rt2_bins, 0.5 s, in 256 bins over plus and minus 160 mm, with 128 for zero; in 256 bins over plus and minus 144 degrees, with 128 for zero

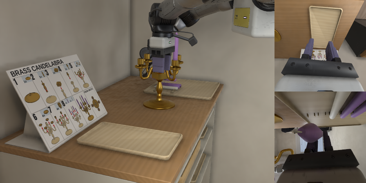R 348 -454 956, -70 26 -66, -27 -96 -10, 20. L 401 226 1132, 1 0 -100, 44 90 0, 38. Base. Camera 431 1236 1321, 5 -96 -26, -100 -5 1

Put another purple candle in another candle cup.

0 148 169 215 152 106 144 255 128 128 128 128 128 128 152 128 128 128
